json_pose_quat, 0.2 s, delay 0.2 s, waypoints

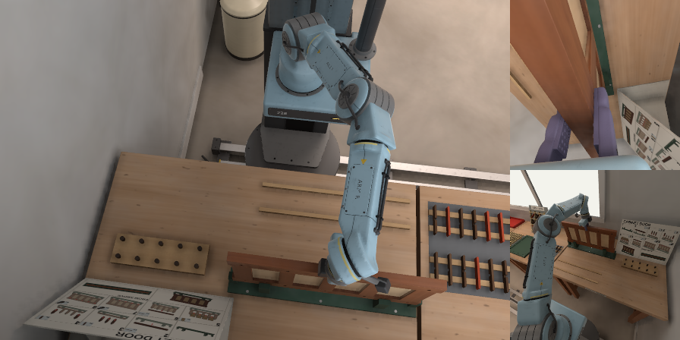R 720 118 258, 1 -6 -100, 100 0 1, 22. Base. Camera 940 -5 1287, -41 -7 -91, -13 99 -2
{"arm": {"position": [0.720, 0.118, 0.258], "rotation": [0.023, 0.708, 0.706, -0.019], "gripper": 0.022}, "base": [0.000, 0.000, 0.000]}

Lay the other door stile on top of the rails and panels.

{"arm": {"position": [0.720, 0.118, 0.256], "rotation": [0.023, 0.708, 0.706, -0.020], "gripper": 0.034}, "base": [0.000, -0.001, 0.000]}
